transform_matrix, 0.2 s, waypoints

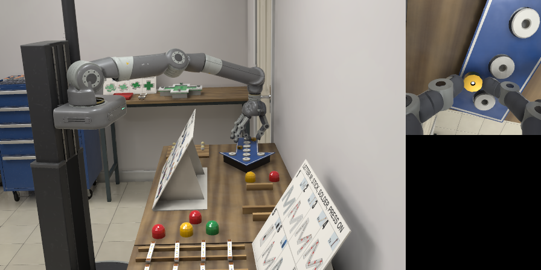R 669 455 71, -3 -1 -100, -91 -40 3, 23, tips 0 -24 175, 30 95 176, 0 22 178, -30 96 176. Base. Camera 873 -1678 700, -20 94 -28, 98 20 -3
matrix: 0.404 -0.914 -0.029 0.669 -0.915 -0.404 -0.010 0.455 -0.003 0.030 -1.000 0.071; gripper: 0.023; thumb: 0.000 -0.024 0.175; index: 0.030 0.095 0.176; middle: 0.000 0.022 0.178; ring: -0.030 0.096 0.176
base: 0.000 0.000 0.000

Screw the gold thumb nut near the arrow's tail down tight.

matrix: 0.578 -0.815 -0.026 0.669 -0.816 -0.578 -0.015 0.454 -0.003 0.030 -1.000 0.073; gripper: 0.026; thumb: 0.000 -0.026 0.175; index: 0.030 0.094 0.176; middle: 0.000 0.024 0.178; ring: -0.030 0.095 0.176
base: 0.001 0.000 0.000
